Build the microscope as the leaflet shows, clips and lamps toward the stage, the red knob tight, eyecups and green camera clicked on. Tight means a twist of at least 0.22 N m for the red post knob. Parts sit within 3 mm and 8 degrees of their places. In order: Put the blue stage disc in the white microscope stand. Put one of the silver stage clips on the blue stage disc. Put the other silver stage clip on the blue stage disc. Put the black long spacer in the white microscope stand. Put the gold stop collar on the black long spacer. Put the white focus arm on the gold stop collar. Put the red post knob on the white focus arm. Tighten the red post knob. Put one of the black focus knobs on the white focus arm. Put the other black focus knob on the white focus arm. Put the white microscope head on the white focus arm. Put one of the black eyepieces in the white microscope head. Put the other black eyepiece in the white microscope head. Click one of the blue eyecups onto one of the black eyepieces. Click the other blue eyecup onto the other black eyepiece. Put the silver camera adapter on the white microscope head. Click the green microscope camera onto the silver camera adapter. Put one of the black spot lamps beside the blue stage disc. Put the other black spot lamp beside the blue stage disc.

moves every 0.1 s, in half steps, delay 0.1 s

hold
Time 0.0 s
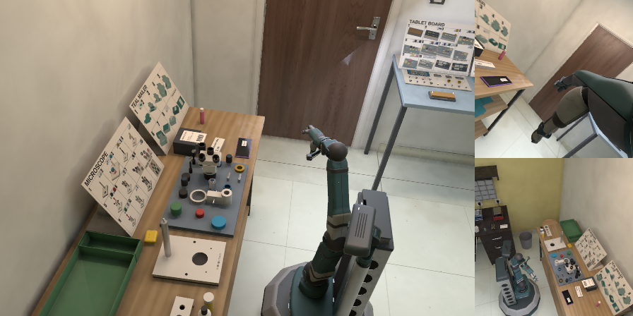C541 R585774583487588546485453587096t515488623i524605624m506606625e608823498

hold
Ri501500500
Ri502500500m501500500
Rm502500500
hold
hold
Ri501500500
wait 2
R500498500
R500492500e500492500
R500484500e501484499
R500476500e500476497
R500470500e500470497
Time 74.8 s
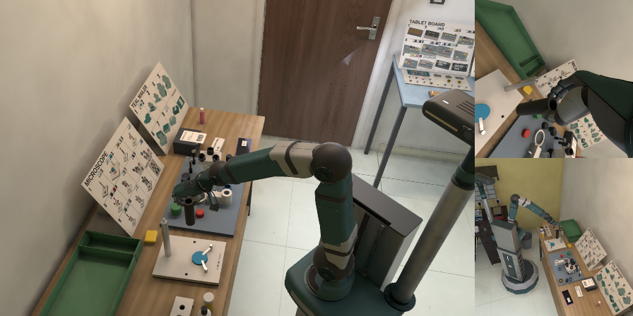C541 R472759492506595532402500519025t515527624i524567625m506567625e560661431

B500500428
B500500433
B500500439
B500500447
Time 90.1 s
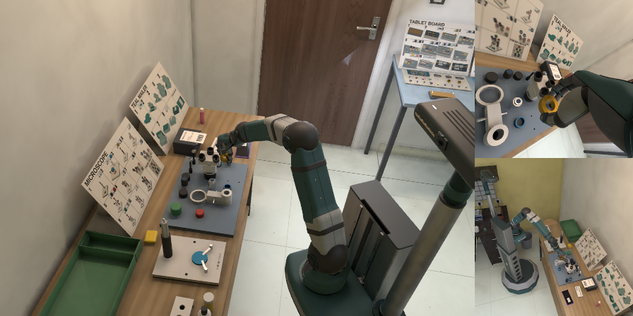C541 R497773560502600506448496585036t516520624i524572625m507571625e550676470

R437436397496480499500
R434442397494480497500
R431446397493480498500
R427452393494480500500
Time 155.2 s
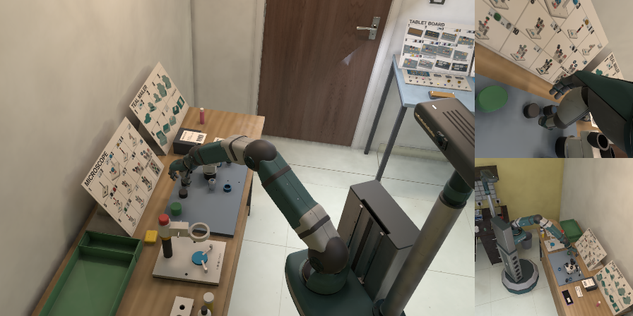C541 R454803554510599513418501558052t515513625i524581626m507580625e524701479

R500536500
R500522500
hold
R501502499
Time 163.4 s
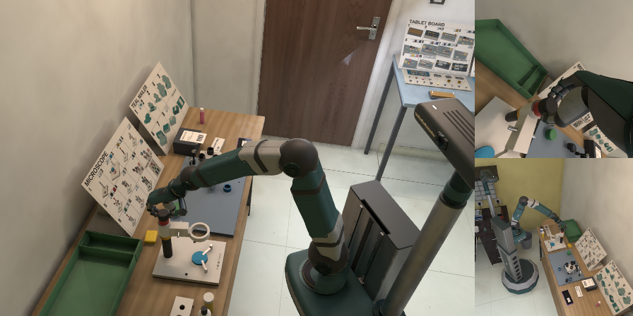C541 R447766479503599513403500524034t515521624i524570626m506570625e543666438

Rt500492500i500510500m500510500
Rt500496500i500505500m500506500
hold
hold
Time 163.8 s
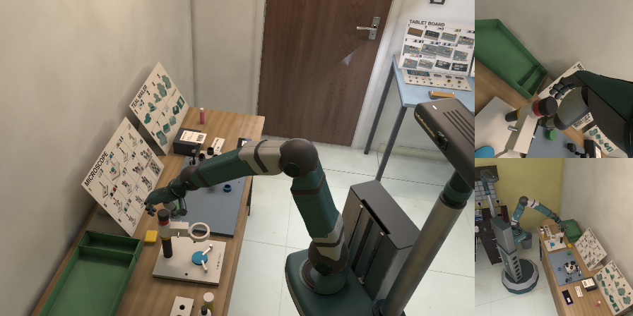C541 R447766479503599513403500524054t515512624i524581626m506581625e543666438

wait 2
R499500499503496500500
R501500496520474497500
R503502494538452496500
R506504492552442499500
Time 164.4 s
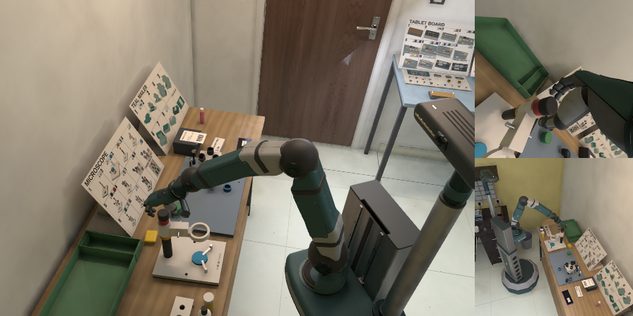C541 R447766479502597524401499510053t515512624i524581626m506581625e543666438

R507506490561440505500
R507508490566444514500
R507510493572450522500
R507514493575458528500
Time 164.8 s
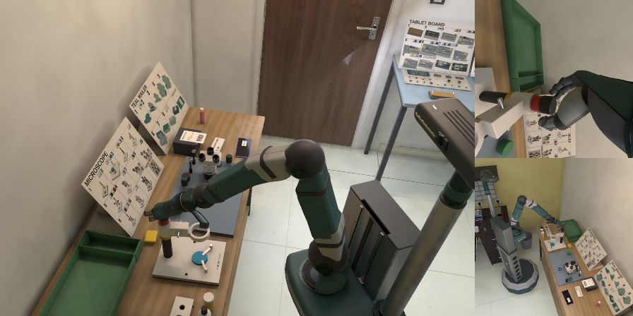C541 R448767478477575562406498466053t515512624i524581626m506581625e546665435

R507516493574468534500
R506516497567480535500
R504514499557488533500
R503510500542494526500
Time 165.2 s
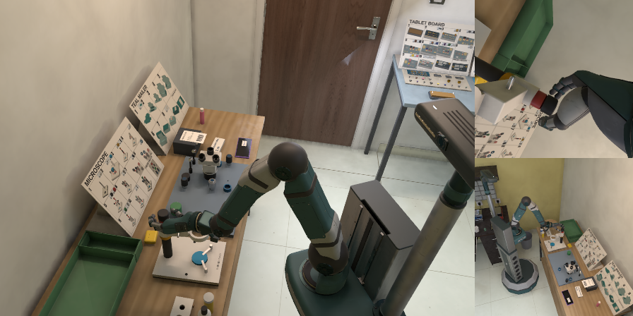C541 R448768478449527582415500447053t515512624i524581626m506581625e537669438

R503508500528498517500
R501504501515500510500
R500502500504500504500
hold
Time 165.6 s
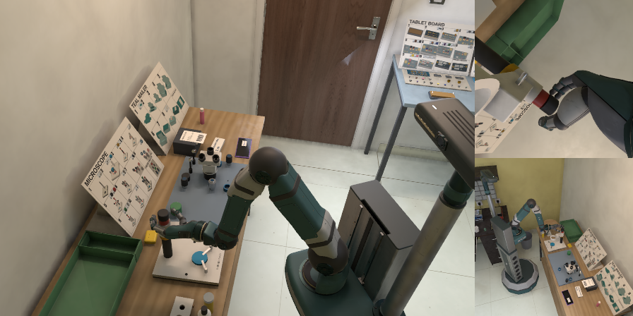C541 R448768478445506583416500445053t515512624i524581626m506581625e525676442

hold
Rt500507500i500495500m501495500
R499500501
Ri500495500m500495500
Rt500504500i500494500m500495500
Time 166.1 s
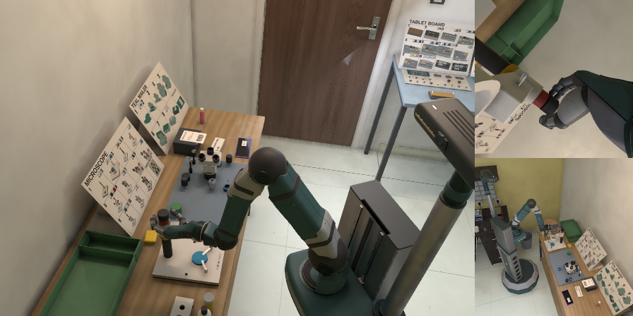C541 R448768478445506583416500445045t515517624i524577626m507577625e525676442

Rt500504500i500494500m500495500
Rt500504500i500494500m500495500
Rt500504500i500494500m500495500
Rt500499500i500499500m500495500
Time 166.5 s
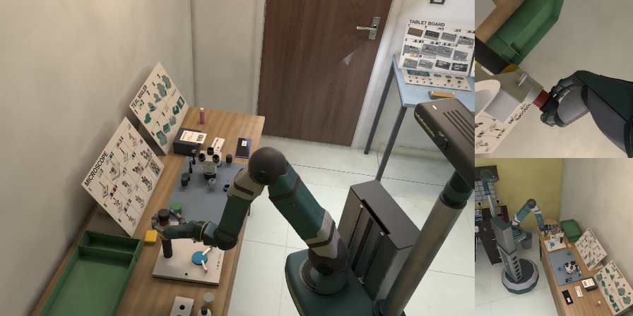C541 R448768478445506583416500445035t515521625i524571626m507572625e525676442

Rt501506499i499497499m500498499
Rt501517496i499493498m500495498
Rt502527493i499488497m499491496
Rt502527492i499487496m499489496
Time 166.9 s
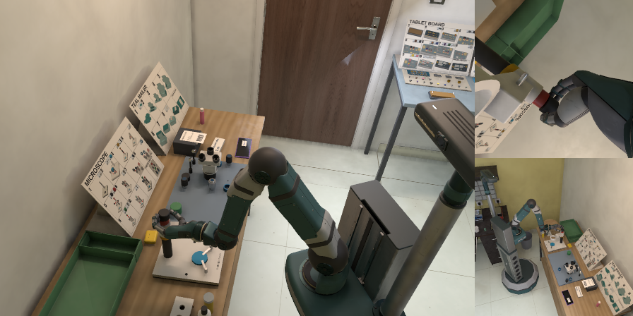C541 R448768478445506583416500445032t515522624i524569625m507570625e525676442

Rt503527492i498486496m499488496
hold
R500498500
R500486500m500488496
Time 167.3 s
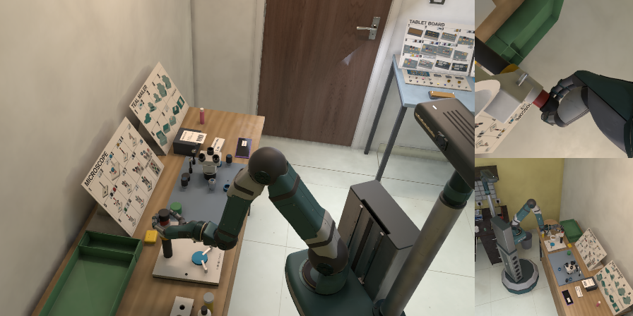C541 R448768478445506583416500445031t515523624i524569625m506569625e525676442

R500474500
R500476500
R500484500
hold
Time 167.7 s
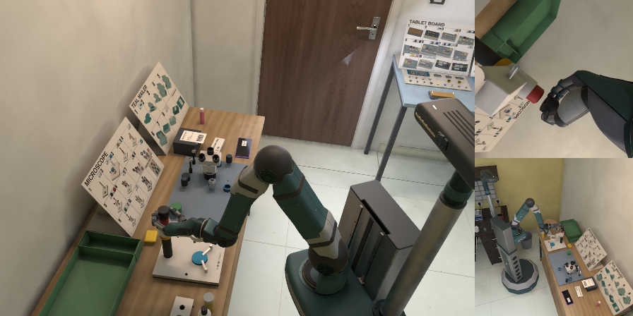C541 R448764478445506583416500445031t515523624i524569625m507569625e529674440

hold
R500498500
hold
R500496500496500496500
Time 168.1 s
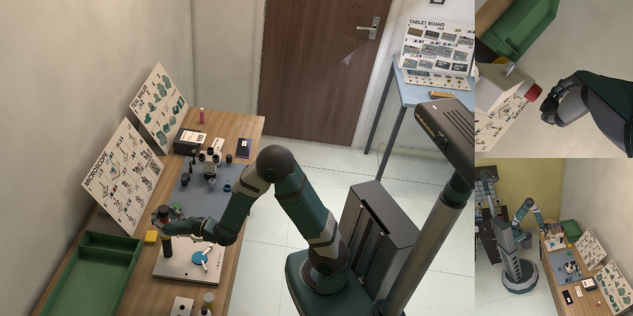C541 R448763478445506583416500445031t515523624i524569625m507569625e530673440

R500478508473504481500
R503458520450510465500
R509456530438520457500
R509468541436528451500
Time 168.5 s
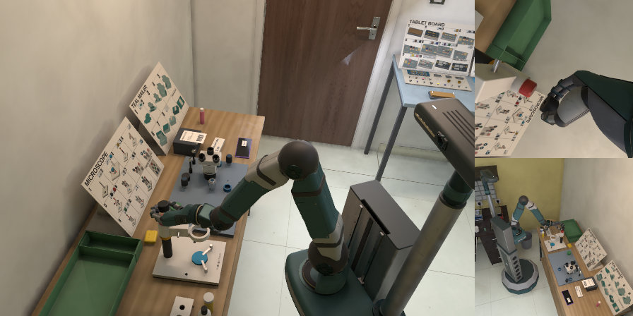C541 R449759481454535581414502450031t515523624i524569625m507569625e543666436

R506490558436534448500
R509508572440540447500
R513530577441546448500
R516550574444548448500
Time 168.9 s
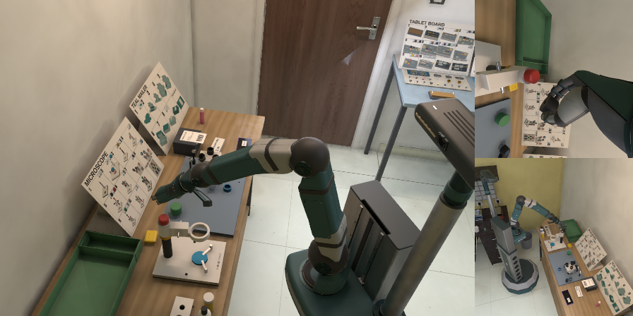C541 R452759493496580560406518471031t515523624i524569625m507569625e549664437

R515564558447550451500
R514572540453552454500
R514570523458550457500
R510566507467544460500
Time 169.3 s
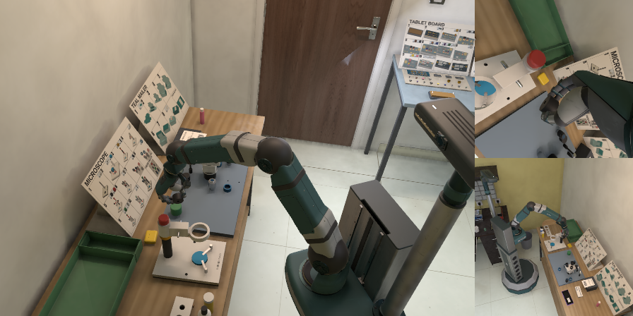C541 R457774503544588519411546495031t515523624i524569625m507569625e530677452

R507558493474536464500
R506548477479528470500
R503528466489514483500
R501510460497500494500
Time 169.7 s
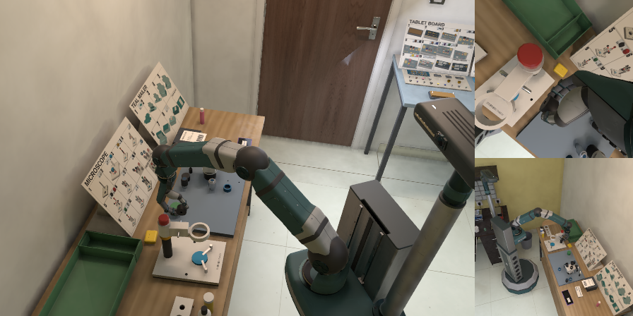C541 R459785498566574489426567506031t515523624i524569625m507569625e516693461

R499500467500494500500
R499500479
R500500492
hold
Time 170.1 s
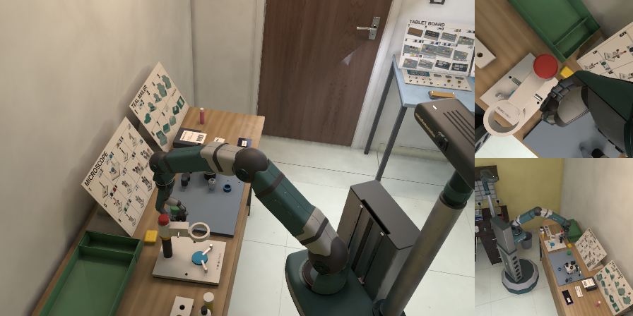C541 R459786493567574491426567504031t515523624i524569625m507569625e516692459

hold
R500500500
R500500500499500499500
R500500497499500496500
R499500493497502494500
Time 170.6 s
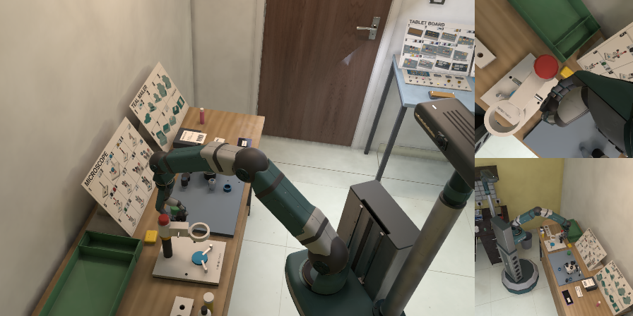C541 R459785493567574491426568503031t515523624i524569625m507569625e516692459

hold
R500502497499500499500
hold
hold
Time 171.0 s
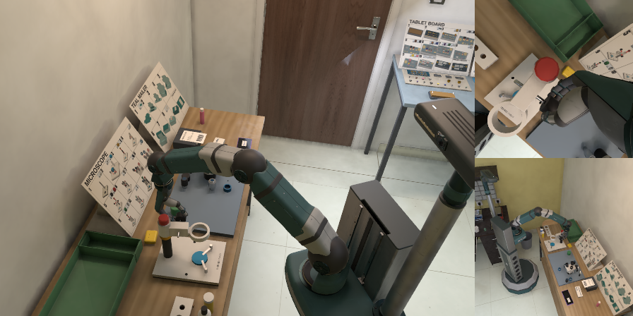C541 R459786492569572489428570503031t515523624i524569625m507569625e515693459

R499498493
R500498486
R500500489
R501500496499500499500
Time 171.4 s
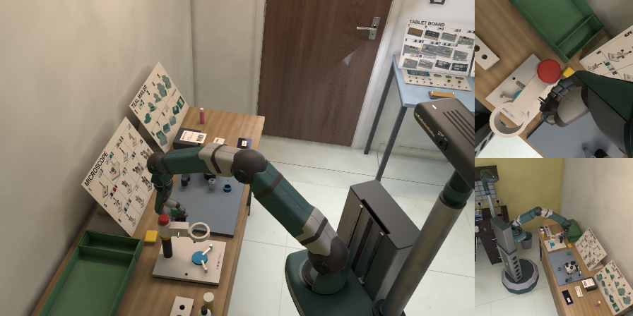C541 R459785490569572489428570503031t515523624i524569625m507569625e515692458

hold
R500500500500500500500
hold
hold
R500500497
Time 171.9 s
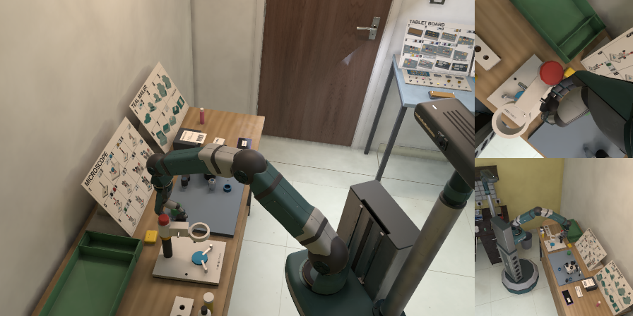C541 R459785490569571489429570503031t515523624i524569625m507569625e514692458

R500500492
hold
hold
hold
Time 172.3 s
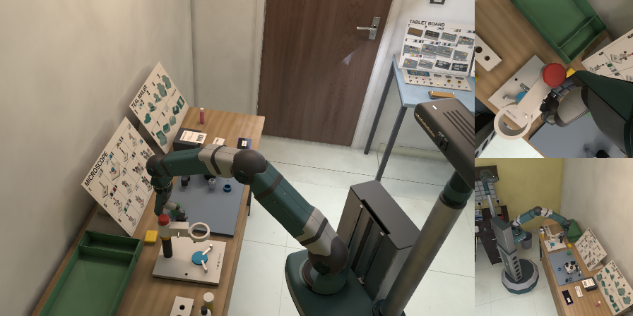C541 R459786489569571489429570503031t515523624i524569625m507569625e515692457

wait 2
Rt501520495i499490498m499491497
Rt500507499i500496499m500497499
Rt500499500i500501500m500501500
Rt500497500i500503500m500503500
Rt500495500i500505500m500505500
Rt500492500i500510500m500510500
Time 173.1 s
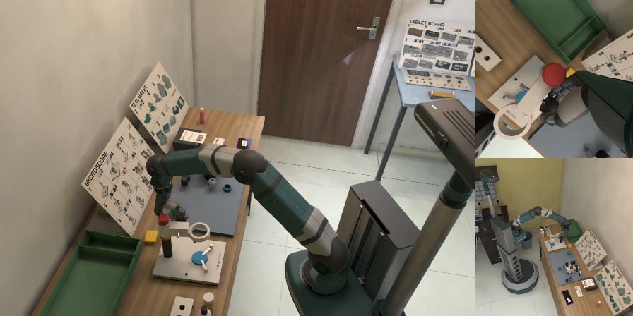C541 R459786489569571489429570503035t515521624i524571626m507571625e515692457

Rt500494500i500508500m500507500
Ri500504500
Rt501500500
hold
hold
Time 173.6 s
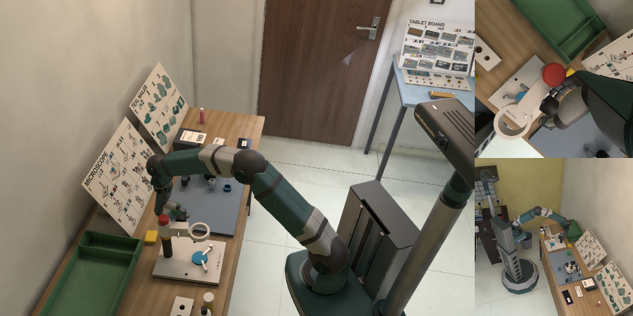C541 R459786489569571489429570503050t515514624i524579626m507580625e515692457

hold
R500498506
R502498531500506500500
R509494552500512500500
R525480540500510500500
R535466513500506500500
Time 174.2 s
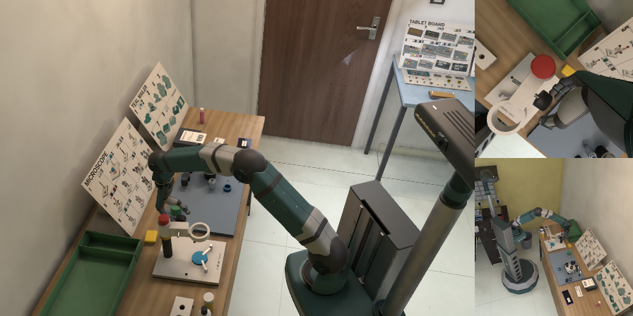C541 R460785495569571486429570506050t515514624i524579626m507580625e515694461

R527472488
R512488478500498500500
R500496480499496499500
R499498487
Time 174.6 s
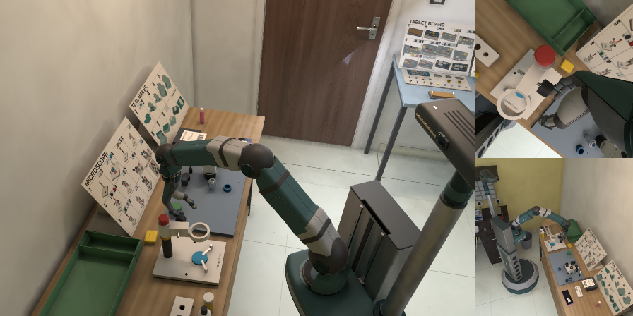C541 R465780494568571485429570508050t515514624i524579626m507580625e519688459

R500500492500498500500
hold
hold
hold
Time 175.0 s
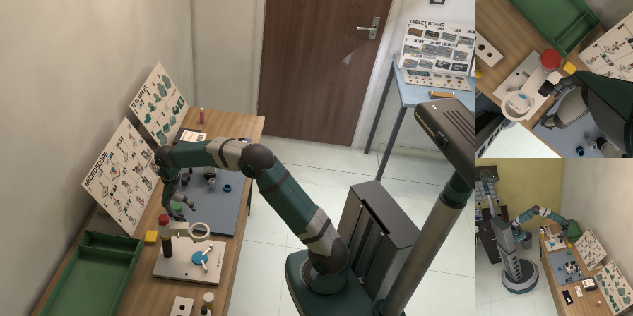C541 R465780492569571486429570506050t515514624i524579626m507580625e519687458

R500500511500502500500
R501500521500504500500
R503500520500504500500
R501500513
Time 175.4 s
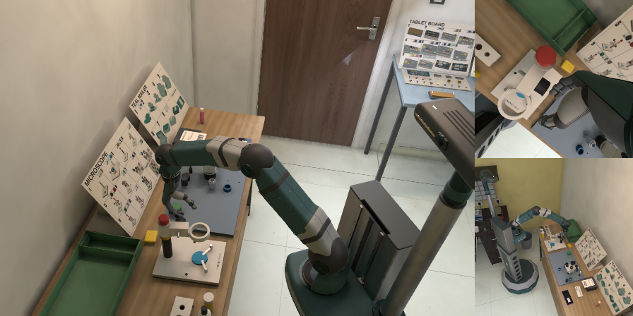C541 R465780495569571484429570507050t515514624i524579626m507580625e519688459

hold
hold
hold
R485486537504506504500t500499500i500501500m500501500
R473476579507512510500
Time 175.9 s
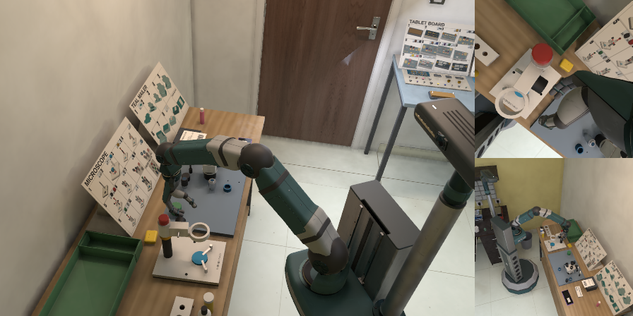C541 R465780496568571484429570508050t515514624i524579626m507580625e519689460

R476484607514516520500
R484496621521518527500t500499500
R490504627525520529500
R492512630525520529500
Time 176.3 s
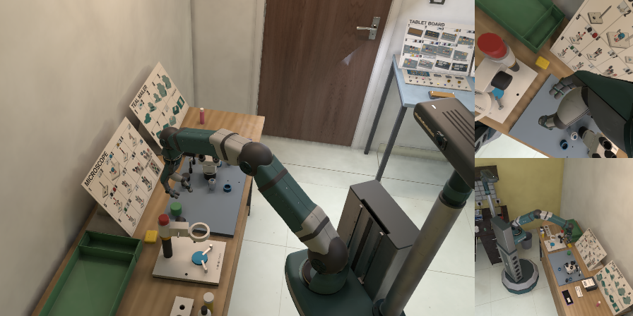C541 R460777518556581484422559523052t515514624i524580626m507581625e520694468

R495520630525522529500
R498528627526522527500
R498538624526520527500
R498548622526520527500
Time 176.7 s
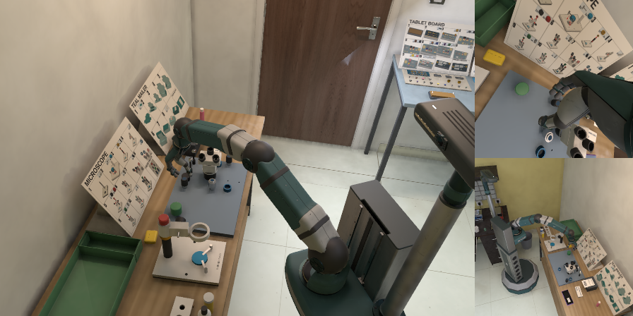C541 R457781546537593492418536545052t515513624i524580626m507581625e523701478

R500560615526518527500
R500568603526516524500
R499574582522512520500
R499576559518508516500
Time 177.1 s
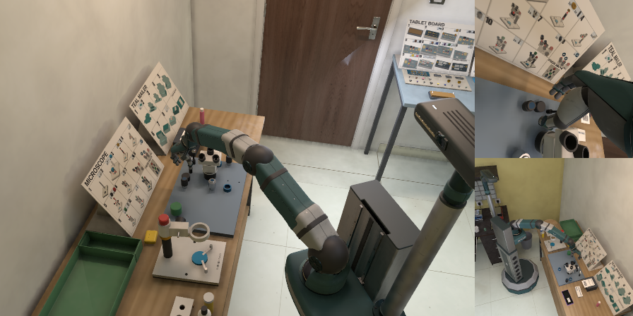C541 R456794571518598506421511561052t515513624i524580626m507581625e524713487

R498572533510506510500
R500560511504502504500
R500542503
R501526501
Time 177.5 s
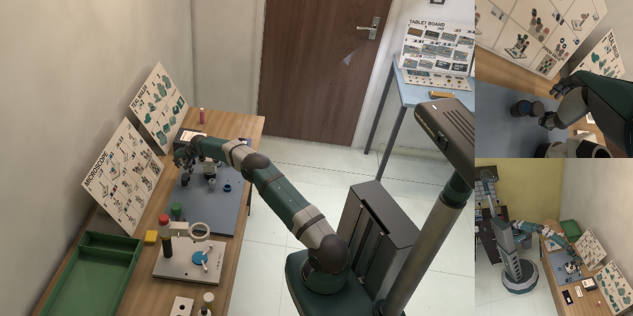C541 R455809579512599512424501565052t515513624i524580626m507581625e523725491

R500512500
R500504500
hold
hold
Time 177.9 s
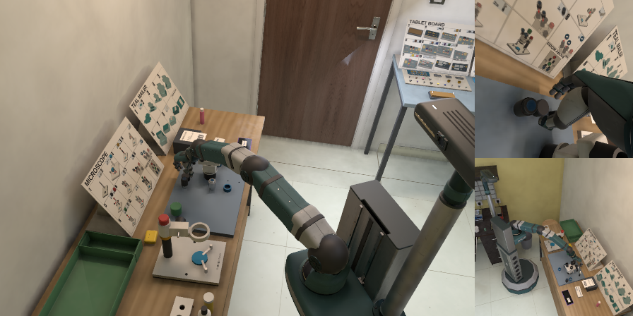C541 R455812580512598513423500564052t515513624i524580626m507581625e523727491

R500518500
R500534500
R500534500
R501524499
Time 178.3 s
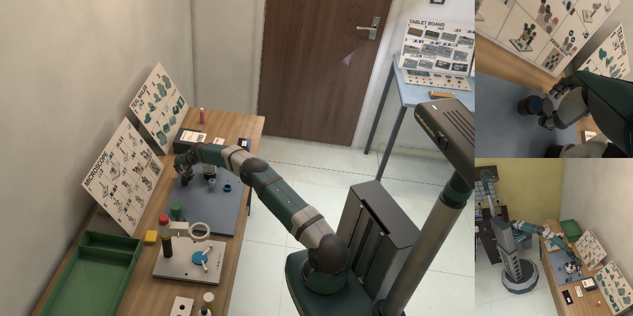C541 R455818580512598513423501564052t515513624i524580626m507581625e523731492

R501512499
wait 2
R500500500
Rt500505500i500495500m500495500
hold
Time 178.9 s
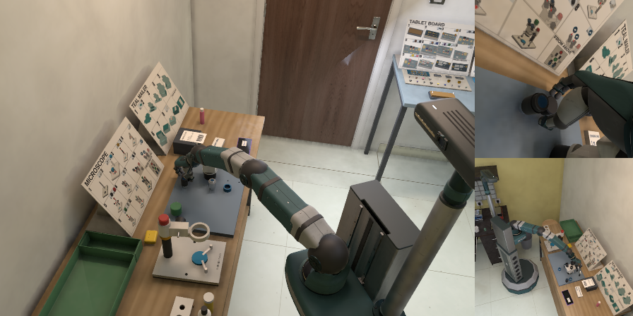C541 R456819580511598513423500564052t515513624i524580626m507581625e522732492

Rt500505500i500495500m500495500
Rt500504500i500494500m500495500
Rt500504500i500494500m500495500
Rt500504500i500494500m500495500
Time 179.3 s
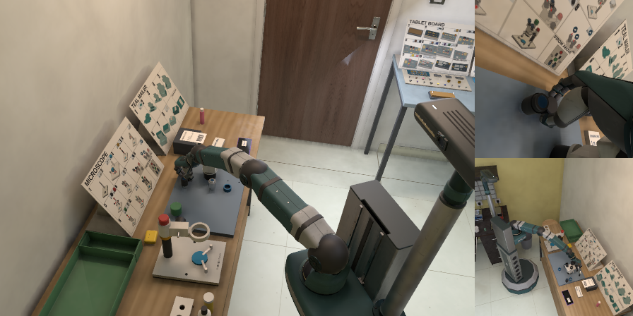C541 R455819580511598513423500564040t515519625i524574626m507574625e522732492

Rt500504500i500494500m500495500
Rt499500500i500499500m500495500
Rt500501500i500498500m500499500
Rt500509498i499495499m500498499
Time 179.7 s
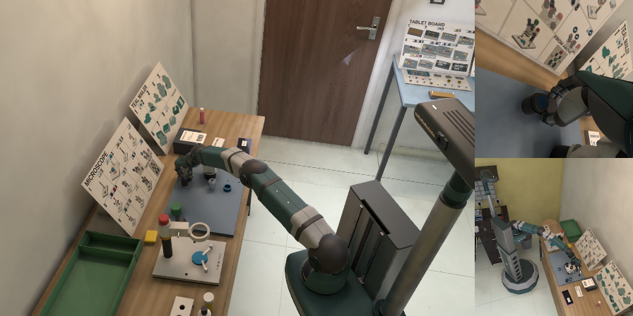C541 R455819580511598513423500564033t515520625i524569626m507569626e522732492

R500498500t501517497i499492498m500495498
R500486500t502521495i499490497m499492497
R500472500
R500472500i498489497m499491497
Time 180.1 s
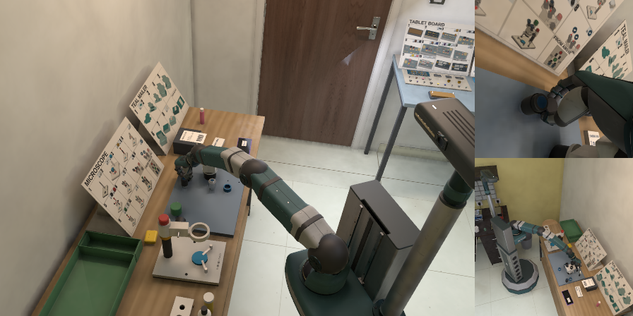C541 R455818580511598513423500564031t515523624i524568626m506569625e523731492

R500480500m500491497
R500492500
hold
hold
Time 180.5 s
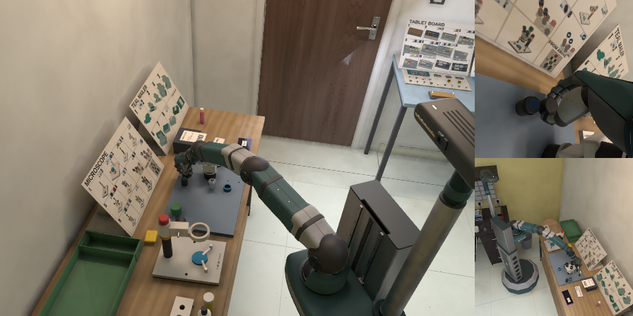C541 R455814580511598513423500564030t515523624i524568626m506568625e523728492

R501458496
R500416492
R499390479500498500500
R498382463501496499500
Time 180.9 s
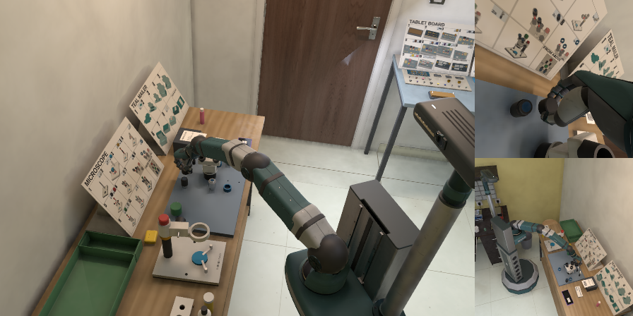C541 R455802578511598513423500564030t515523624i524568626m506568625e524716489

R497382450501492499500
R495388438501490499500
R493396424501490499500
R494404414500488497500
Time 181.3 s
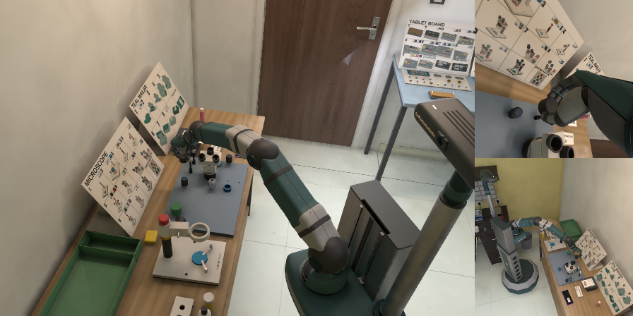C541 R455780569511598516420499560030t515523624i524568626m506568625e527700481

R493412404500486497500
R492418399500486497500
R492424394499484496500
R492428391499484496500
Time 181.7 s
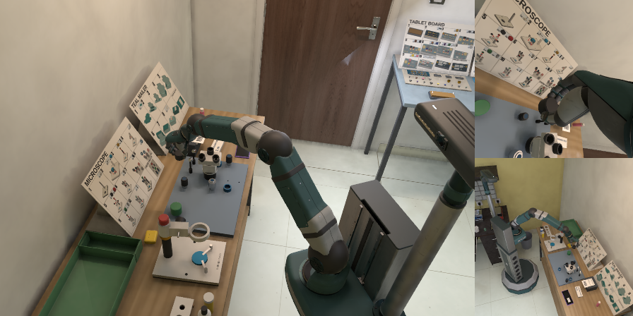C541 R454760549510598518415499552030t515523624i524568626m506568625e533682466

R489432388497484494500
R489436385494482494500
R489448382494484494500
R489460377493486496500
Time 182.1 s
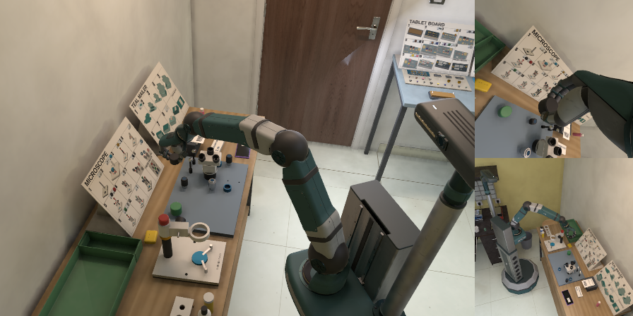C541 R452744522511598518408503539030t515523624i524568626m506568625e542669449

R486480371492486500500
R484502371493488504500
R482526375496488507500
R483546385496490510500
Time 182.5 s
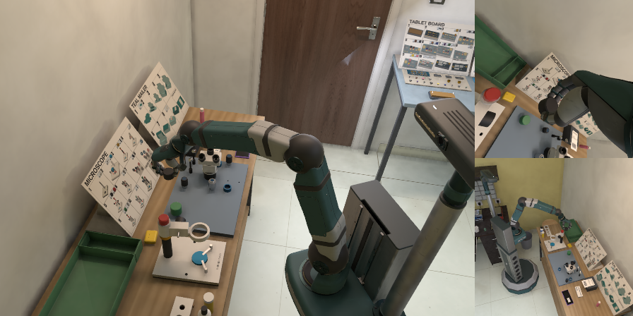C541 R450741495508599515405503530030t515523624i524568626m506568625e549664438

R487562412497492508500
R491572442497494506500
R492570469
R495558486
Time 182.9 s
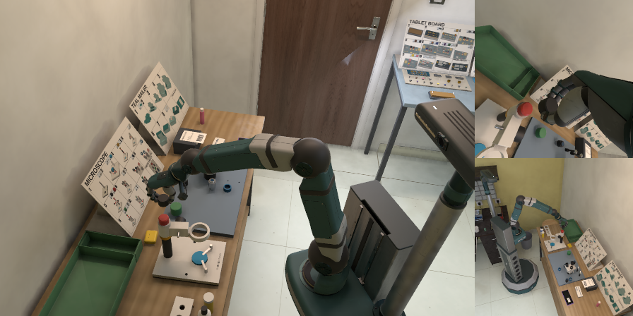C541 R448753480502599514403498525030t515523624i524568626m506568625e548664436

R500538494
R500522497t500519495
R499510499
hold
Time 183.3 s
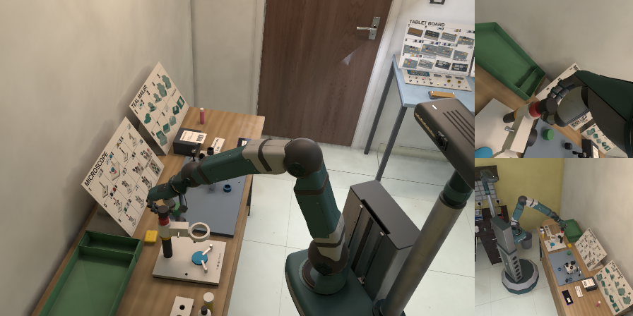C541 R447762479502599513403498524030t515523624i524568626m506568625e545665437

hold
hold
R500512500
R500522500499500499500
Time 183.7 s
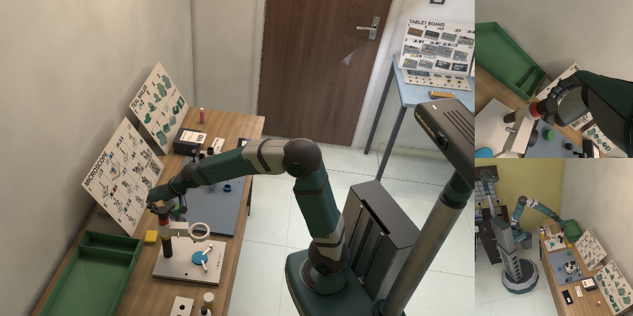C541 R447763478502599513403498524030t514523624i524568626m506568625e544665437

R499518499
hold
hold
hold
